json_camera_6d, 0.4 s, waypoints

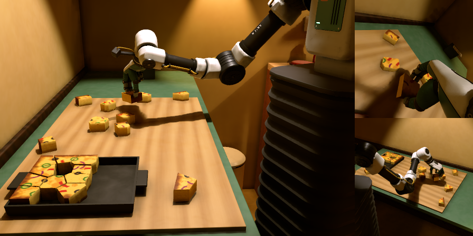R -172 -99 1241, -1 94 35, -50 -31 81, 45, tips 15 13 125, 24 74 126, 6 72 125, -10 41 58, -21 41 52. Base. Camera 439, 1 -93 -36
{"arm": {"position": [-0.172, -0.099, 1.241], "rotation": [-0.867, 0.164, -0.470, -0.498, -0.313, 0.809], "gripper": 0.045, "thumb": [0.015, 0.013, 0.125], "index": [0.024, 0.074, 0.126], "middle": [0.006, 0.072, 0.125], "ring": [-0.010, 0.041, 0.058], "little": [-0.021, 0.041, 0.052]}, "base": [0.000, 0.000, 0.000]}

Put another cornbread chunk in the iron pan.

{"arm": {"position": [-0.172, -0.078, 1.159], "rotation": [-0.577, 0.283, -0.766, -0.817, -0.211, 0.537], "gripper": 0.030, "thumb": [0.015, 0.022, 0.124], "index": [0.024, 0.069, 0.125], "middle": [0.006, 0.067, 0.124], "ring": [-0.010, 0.042, 0.057], "little": [-0.021, 0.041, 0.052]}, "base": [0.000, 0.000, 0.000]}
